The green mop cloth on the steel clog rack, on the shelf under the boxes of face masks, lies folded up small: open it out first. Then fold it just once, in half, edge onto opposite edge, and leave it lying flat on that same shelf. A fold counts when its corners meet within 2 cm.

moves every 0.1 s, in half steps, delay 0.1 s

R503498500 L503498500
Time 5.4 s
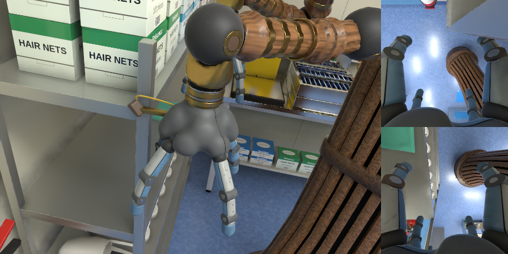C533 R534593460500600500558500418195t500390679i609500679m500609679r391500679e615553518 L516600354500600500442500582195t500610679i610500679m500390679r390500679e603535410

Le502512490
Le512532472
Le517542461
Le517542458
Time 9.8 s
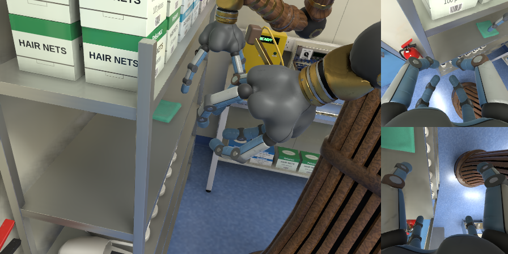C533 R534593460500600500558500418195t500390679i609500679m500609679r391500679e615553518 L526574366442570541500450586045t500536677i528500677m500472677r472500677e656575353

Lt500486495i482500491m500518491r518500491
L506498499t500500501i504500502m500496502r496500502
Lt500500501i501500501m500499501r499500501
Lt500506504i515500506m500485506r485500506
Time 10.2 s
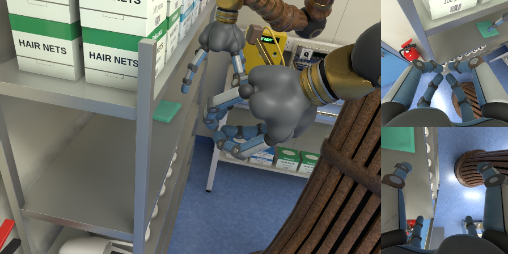C533 R534593460500600500558500418195t500390679i609500679m500609679r391500679e615553518 L526574366442570541500450586030t500529676i521500675m500479675r479500675e657576353

hold
Rt500505500i493500501m500493501r507500501
Rt500530508i480500505m500480505r520500505 Li503500501m500497501r497500501
Rt500531508i480500505m500480505r520500505
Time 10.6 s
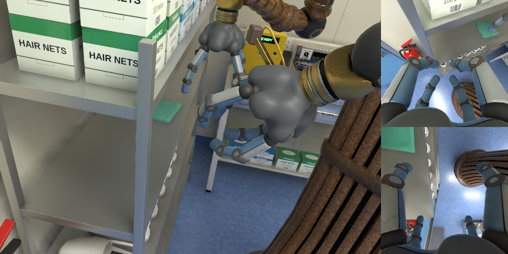C533 R534593460500600500558500418185t500398681i603500680m500603680r397500680e615553518 L526574366442570541500450586045t500532679i532500678m500468678r468500678e657576353

Rt500531506i480500504m500480504r520500504
Rt500521502i480500503m500480503r520500503
Rt500515500i480500502m500480502r520500502
Rt500512499i480500501m500480501r520500501
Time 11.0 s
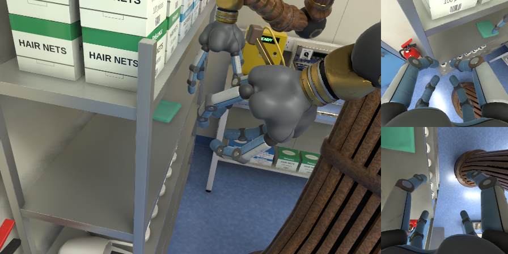C533 R534593460500600500558500418125t500433687i578500685m500578685r422500685e615553518 L526574366442570541500450586045t500533679i533500679m500468679r468500679e657576353

Rt500509498i480500500m500480500r520500500
Rt500510497i480500499m500480499r520500499
Rt500511496i480500498m500480498r520500498
Rt500512495i481500497m500481497r519500497
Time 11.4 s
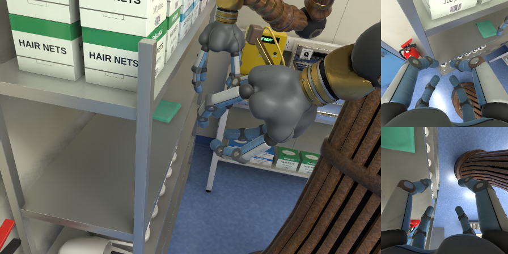C533 R534593460500600500558500418089t500445684i554500685m500554685r446500685e615553518 L526574366442570541500450586045t500533679i533500679m500468679r468500679e657576353

Rt500510495i482500496m500481496r518500496
Ri483500496m500481495r517500496
Ri485500496m500482493r515500496
Ri489500498m500482493r511500498
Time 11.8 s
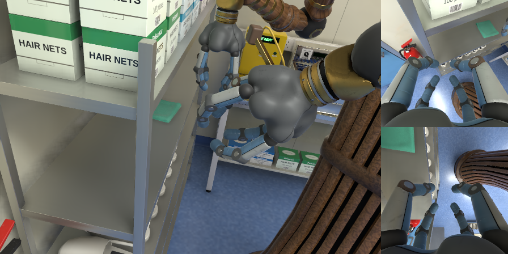C533 R534593460500600500558500418057t500455679i534500680m500532679r466500680e615553518 L526574366442570541500450586045t500533679i533500679m500468679r468500679e657576353

R507498497m500483492
Ri497500499m500483491r503500499
R506498499m500484490
Rm500485490
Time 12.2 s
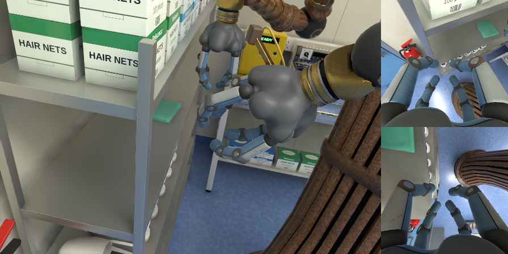C533 R534593459500600500558500418037t500455679i527500679m500512669r473500679e615553518 L526574366442570541500450586045t500533679i533500679m500468679r468500679e657576353

Rm500485489
Rm500486488
R503502500m500487487 L503502500
R503512500m500488487e500514500 L503512500e498514503
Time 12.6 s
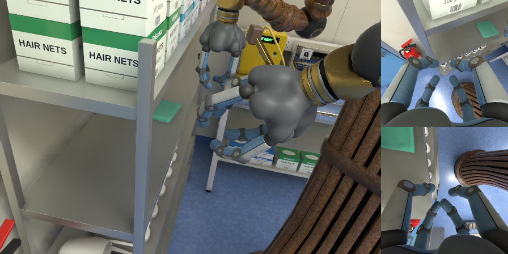C533 R534593459500600500558500418020t500456679i527500679m500495655r473500679e615553518 L526574366442570541500450586045t500533679i533500679m500468679r468500679e657576352

R503524500m500488486e500528500 L504524501e495528504
R503532500m500489486e498538499 L504532501e495538504
R503538500m500490485e500540500 L504538498e499540502
R503548500m500491485e503540502 L504548498e502542497
